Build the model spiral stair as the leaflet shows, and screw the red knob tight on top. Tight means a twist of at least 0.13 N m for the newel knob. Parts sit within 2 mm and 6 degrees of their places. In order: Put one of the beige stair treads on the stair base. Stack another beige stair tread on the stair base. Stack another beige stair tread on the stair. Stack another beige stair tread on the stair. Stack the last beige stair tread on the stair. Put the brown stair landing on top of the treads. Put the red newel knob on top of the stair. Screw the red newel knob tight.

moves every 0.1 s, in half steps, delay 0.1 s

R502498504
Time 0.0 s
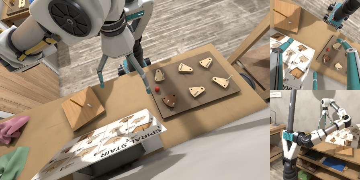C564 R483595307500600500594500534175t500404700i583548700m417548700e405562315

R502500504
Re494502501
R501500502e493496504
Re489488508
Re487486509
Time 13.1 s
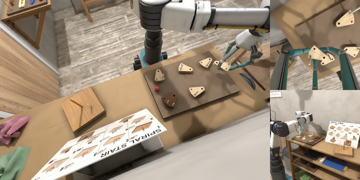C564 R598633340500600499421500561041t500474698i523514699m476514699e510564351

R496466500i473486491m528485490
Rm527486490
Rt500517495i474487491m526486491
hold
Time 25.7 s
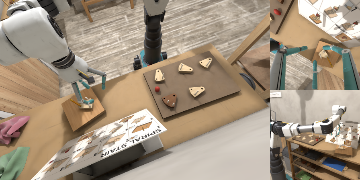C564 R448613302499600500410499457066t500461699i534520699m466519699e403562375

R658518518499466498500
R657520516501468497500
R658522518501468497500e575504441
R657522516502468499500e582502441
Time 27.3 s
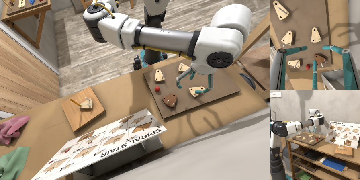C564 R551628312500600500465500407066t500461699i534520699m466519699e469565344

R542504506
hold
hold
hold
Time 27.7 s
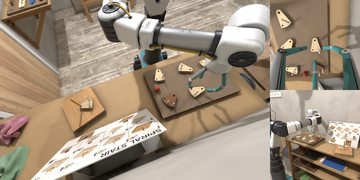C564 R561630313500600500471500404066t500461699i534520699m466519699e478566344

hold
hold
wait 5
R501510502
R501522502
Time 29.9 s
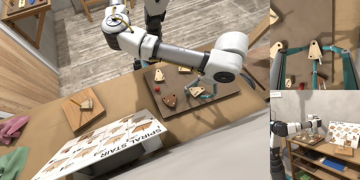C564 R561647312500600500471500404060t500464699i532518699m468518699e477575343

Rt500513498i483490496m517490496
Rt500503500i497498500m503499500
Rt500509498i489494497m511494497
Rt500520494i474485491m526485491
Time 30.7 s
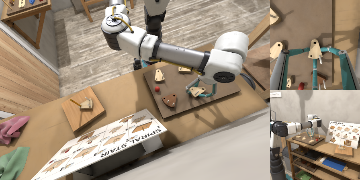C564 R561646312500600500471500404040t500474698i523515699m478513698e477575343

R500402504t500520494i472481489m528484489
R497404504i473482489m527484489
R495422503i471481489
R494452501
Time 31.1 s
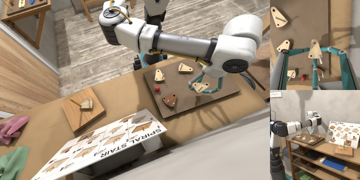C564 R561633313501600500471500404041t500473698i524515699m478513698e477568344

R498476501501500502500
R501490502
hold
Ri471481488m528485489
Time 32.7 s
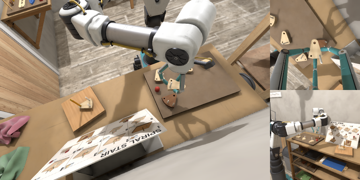C564 R526622311503600501420503440041t500473698i524514699m478513698e445563348

R360472499504578500500
R359474500504578500500
R360474499504576500500
R358476498504576500500
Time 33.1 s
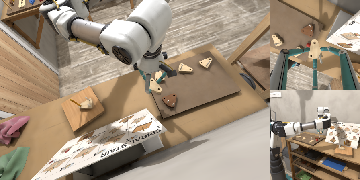C564 R503617310504600502402504481041t500473698i524514699m478513698e426563356

R358478498505576502500
R358482498505576502500e421502564
R359488497507576501500e426502565
R358492498507576501500i470480488e433504564
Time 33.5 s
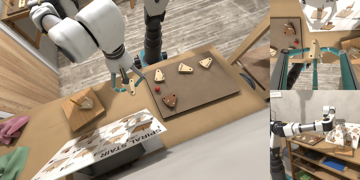C564 R479614310505600502403505525041t500473698i524514699m478513698e411563366

R358498498507578501500e439506563
R358500498505578502500
R358500498505576502500
R360500499505574502500
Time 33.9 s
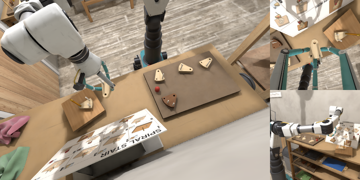C564 R455614309507600504424503564041t500473698i524514699m478513698e400564377

R368500500507570501500
R388498500505560502500
R416498500504546503500
R448498501504530503500m528486490
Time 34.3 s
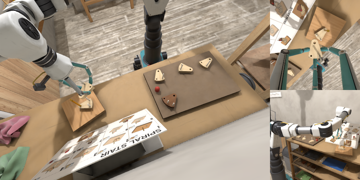C564 R433614308509600504455500589041t500473698i524514699m479513698e394565385

hold
R492496502
Rt501520495i471480488
R502496504498500501500
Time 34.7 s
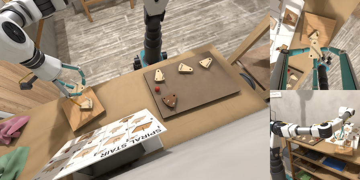C564 R426614308509599505467498595041t500473698i524514699m479513698e393566387

hold
Rt501520495i471481488m526487490
Rt501519495i472482489m525487491
hold
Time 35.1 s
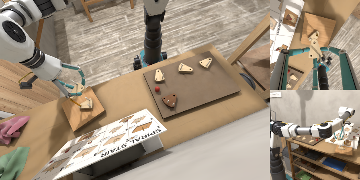C564 R426614308508600504467499595041t500473698i524514699m479513698e393566387

hold
R497498499
R492498498498502501500
R483500493
R475500491498504501500
R475500491498504501500t501518495i473483489m524487491
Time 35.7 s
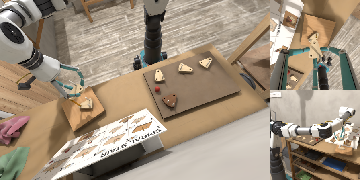C564 R424615307508600503468499595041t500473698i524514699m479513698e393566387

R480500493498504501500
R489502497t501519495i471482488
R496504500
R501506502
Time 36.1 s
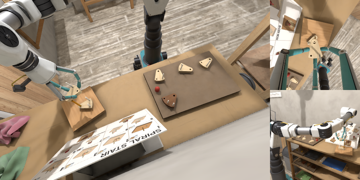C564 R420615305508600503470500595041t500472698i524514699m479513698e393566387

R502508504
R502510504
R502512504
hold
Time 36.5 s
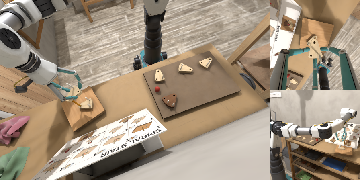C564 R420617305508600503470500595041t500472698i524514699m479513698e392566388

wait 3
R501498502
hold
R501502502500502500500t501519495m523487492
R501508502
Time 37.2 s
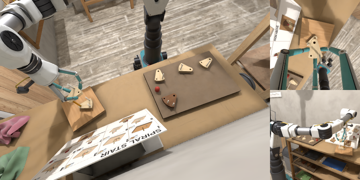C564 R420618305508600503470500595041t500472698i524514699m479513698e392567388

R501512502
R501514502
R501510502
hold
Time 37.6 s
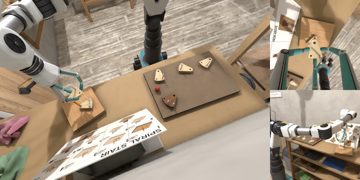C564 R420620305508600503471500596041t500472698i523514698m478513699e392567388

hold
hold
R502506504498500505500
R505516504498498513500
R507528505497498515500
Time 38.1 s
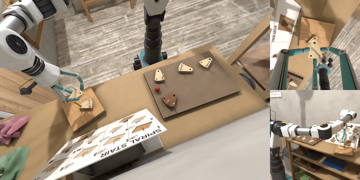C564 R420621305507600502471500596041t500472698i523514698m478513699e392568388

R507536505498498513500
R506538503
R504536503499500503500
R504536503
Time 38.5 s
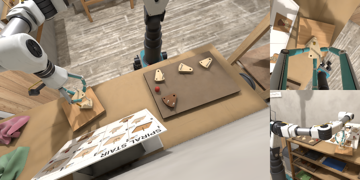C564 R421627305500600501470499595041t500472698i523514698m478512699e392569388

R501540502500502500500t501519495m524489492
R501546502
R501550502500502500500
R504544503t501519495i473482489m523489492
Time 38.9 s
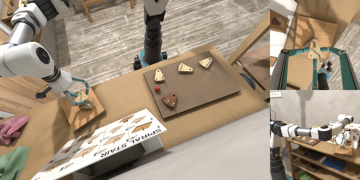C564 R421634305500600501470499596041t500472698i523514698m478513699e391571389

R502530504
R502516504
hold
R502500504501500502500
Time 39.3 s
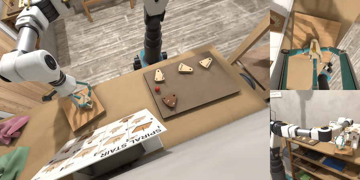C564 R421640305500600501471499596041t500472698i523514698m478513699e391572389

Rt501514496i479486492m518491494
Rt500505499i493495498m506497498
Rt500499500i500501500m499500500
Rt500499500i501501500m499501500
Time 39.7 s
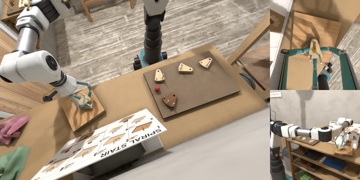C564 R421641305499600502471498596042t500472698i524514698m478513699e391573389

Rt500499500i501501500m499501500
Rt500498500i501501500m498501500
Rt500497500i502501500m497501500
Rm498501500
Ri502501500m496502500
Rt500499501i502501501
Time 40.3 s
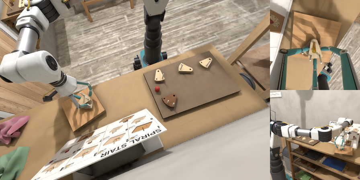C564 R420641305499600502471498596050t500467698i527516699m474515699e391573389

hold
Rt500499501m499501501
Ri501500500
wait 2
R503482501e503490494
R503462501
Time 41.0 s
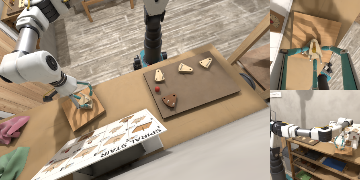C564 R421641305499600502471498596056t500466699i530517699m471517700e391573389

R503428501
R502400504
R502382504500496500500
R507378505500488500500
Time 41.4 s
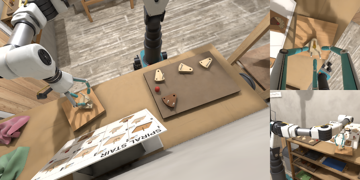C564 R421632305499600502471498596056t500466699i530517699m471517700e392569388

R535396515502468499500
R570420523502448499500t500497500i502501500m497501500
R610454533500432500500t500495500i504502500m495503500
R635480542500426500500i504502500e517488477
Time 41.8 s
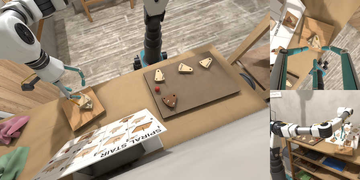C564 R425615307500600502457498590057t500465699i530517699m470517700e394565386

R648500549499424498500
R653508551501424497500
R655510550501424497500
R655514550501424497500
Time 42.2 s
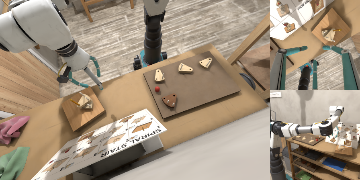C564 R448613314499600501423499564066t500461699i534519699m466520700e397563382

R655514550501424497500
R655516550501426497500e555498442
R655518550501426497500e564498438
R655518550502426499500e572496436
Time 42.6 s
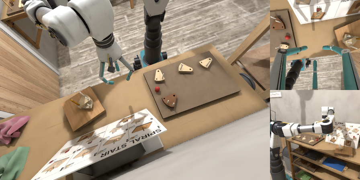C564 R473616321499600501403499525066t500461699i534519699m466520700e405563372

R655518550501424497500
R653516551501424497500
R653518551501424497500
R653518551499424498500
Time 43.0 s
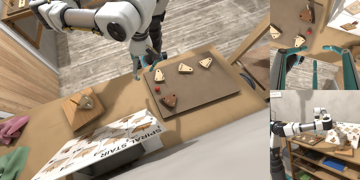C564 R499619329499600501402499482066t500461699i534519699m466520700e419562361

R654518548499424498500e614502442
R655518550499426498500e622502447
R655518550499426498500e625504454
R653518551499424498500e634508461
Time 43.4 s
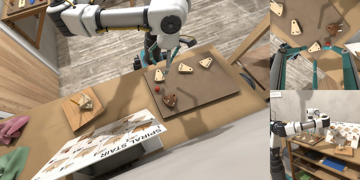C564 R524622337499600500418500442066t500461699i534519699m466520700e439562350

R653518551499424498500e636508469
R653518551501424497500
R655518550499426498500
R652518549499426498500
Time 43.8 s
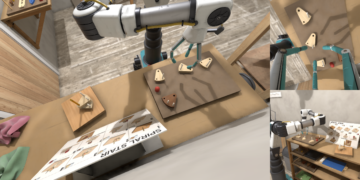C564 R550626345499600500451500413066t500461699i534519699m466520700e462563345

R647516547499428498500
R633516543499434498500
R603512535499448498500
R573508526499464498500
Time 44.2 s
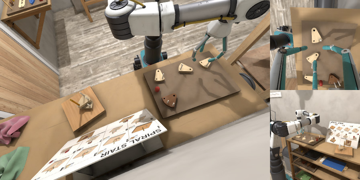C564 R574629352499600500490500401066t500461699i534519699m466520700e486565345

R540502515499480498500
R518500508
hold
hold
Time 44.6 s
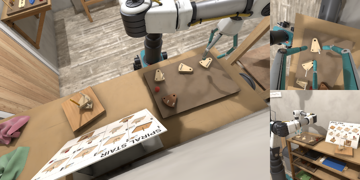C564 R583630355500600500506500400066t500461699i534519699m466520700e495565346

hold
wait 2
R503516501
R502536499
R502566499
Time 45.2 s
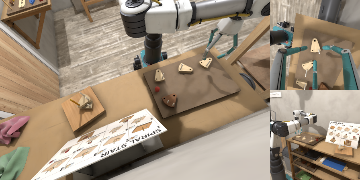C564 R583630355500600500506500400066t500461699i534519699m466520700e495565346

R502584499
R502580499
R503560501
R501534502
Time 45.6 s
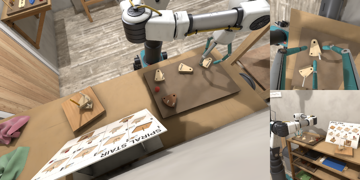C564 R583643355500600500506500400066t500461699i534519699m466520700e495572346

hold
hold
Rt500503500i498499500m503498500
Rt500508500i493496500m508496500
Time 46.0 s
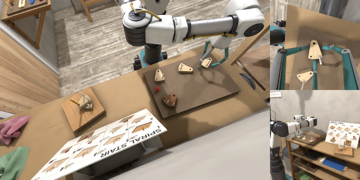C564 R583647355500600500506500400066t500461699i534519699m466520700e495574346

Rt500512500i490494500m510494500
Rt500508498i489494498m510494497
Rt500501500i499500500m501499500
Rt500505499i495497499m506497499
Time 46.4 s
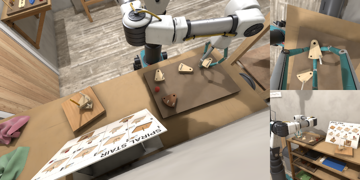C564 R583647355500600500506500400045t500471699i525515699m475515699e495574346

Rt500517496i480489494m520489494
Rt500529491i465480486m536479486
R503496501t500530490i462478484m537478484
R501482502t500525492i467480487m532481487
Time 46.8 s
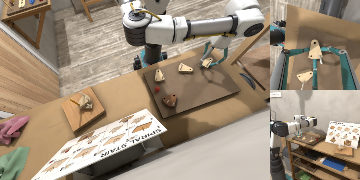C564 R583647355500600500506500400041t500474698i524515699m477514699e495574346

R501462502t500521494i471482489m528483489
R501428502t500519495i474483491m526485491
R501402502t500518495i476484491m524486491
R498404501t500517496i477485492m523487492
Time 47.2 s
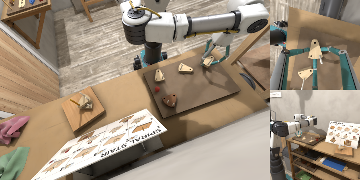C564 R583642355500600500506500400041t500474698i524515699m477513699e495572346

R496422502t500516496m522487492
R496454500i478486493m522488493
R496476502m521488493
Rt500516496
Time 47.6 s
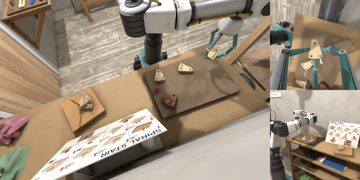C564 R583629354500600500506500400041t500474698i524514699m477513699e495565346

hold
Rt500515496m520489493
hold
R493498499500504500500
R479494495500510500500
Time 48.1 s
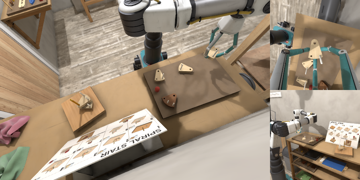C564 R582628355500600500506500400041t500474698i524514699m477514699e494564346

R449490487500522500500
R413484479502536499500
R379480471502548499500
R357478464503556501500
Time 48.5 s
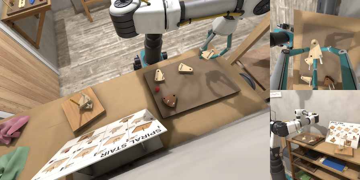C564 R573626352501600500492500400041t500474698i524514699m477513699e487564345

R346476461503560501500
R342476461503562501500e339492515
R342476461503562501500
R342476461504564503500
